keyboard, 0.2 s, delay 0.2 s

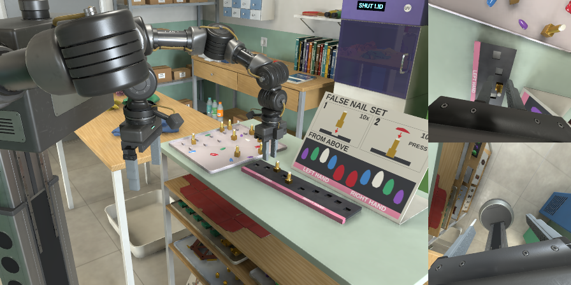R -154 393 736, 0 100 0, -23 0 -97, 110. L 190 573 1187, 1 100 0, 79 -1 61, 28. Base. Camera 1489, 0 40 92, 100 1 0

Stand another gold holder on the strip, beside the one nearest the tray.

L> a41 r2 w36 e4 z6
